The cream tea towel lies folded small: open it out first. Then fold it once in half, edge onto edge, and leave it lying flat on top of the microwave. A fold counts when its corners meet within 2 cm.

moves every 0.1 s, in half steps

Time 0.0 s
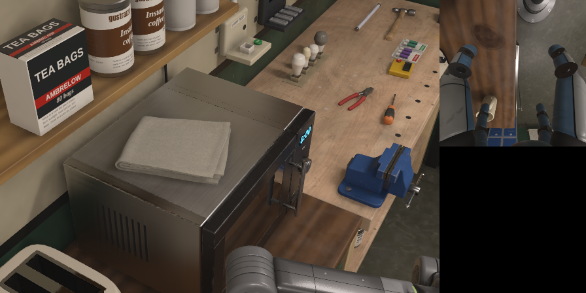C537 R521720383500600500525500403150t500414647i586500647m500586647r414500647e608686392

hold
R505474504498500506500t500501501i498500501m500498501r502500501
R512436510494500516500t500510503i486500504m500486504r514500504
R521396518491500526500t500502500i498500500m500498500r502500500
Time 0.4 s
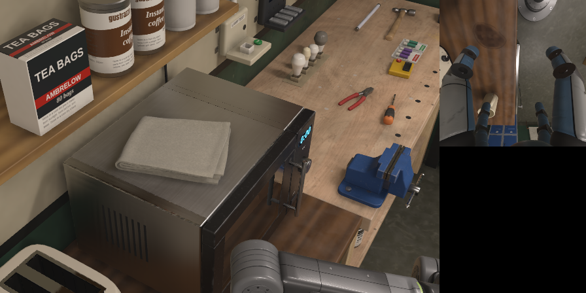C537 R522715384496600499525500403143t500420649i579500649m500579649r421500649e609685392

R526372522489500531500t500502498i499500498m500499498r501500498
R529364528488500532500t500500498i502500498m500502498r498500498
R529362533488500532500t500503499i498500499m500498499r502500499
R530366545487500531500t500504500i496500500m500496500r504500500e556454546
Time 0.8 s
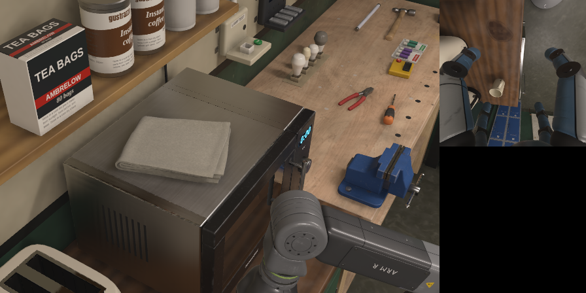C537 R525696388480598493525498403141t500421647i579500647m500579647r421500647e618678396

R529370555488500529500t500505500e552456550
R529374565488500529500i496500499m500496499r504500499
R528376572489500528500t500503500i496500499m500496499r504500499
R528376575489500528500t500505500i496500500m500496500r504500500
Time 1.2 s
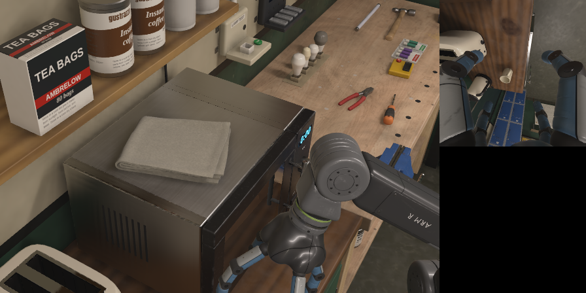C537 R529677397466593487526496403130t500426647i573500646m500573646r427500646e625672404

R528376575489500528500t500502500i495500500m500495500r505500500
R524398561490500523500t500502500
R516434540494500516500t500502500i497500500m500497500r503500500
Rt500503500
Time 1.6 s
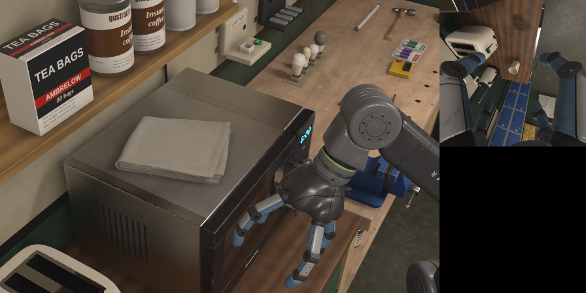C537 R532662405455588483527495404123t500430647i569500647m500569647r431500647e629668410

Rt500503501i492500501m500492501r508500501
Rt500510501i481500501m500481501r519500501
Rt500502500i497500500m500497500r503500500
Rt500498499i507500499m500507499r493500499
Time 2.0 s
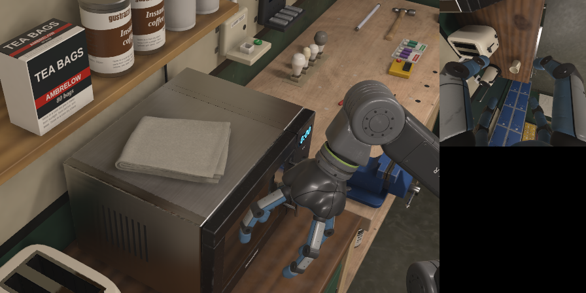C537 R532661406454587483527495404108t500436647i559500647m500559647r441500647e629667410

R500500500
R502496501
R503492505499500502500
R506486511499500504500
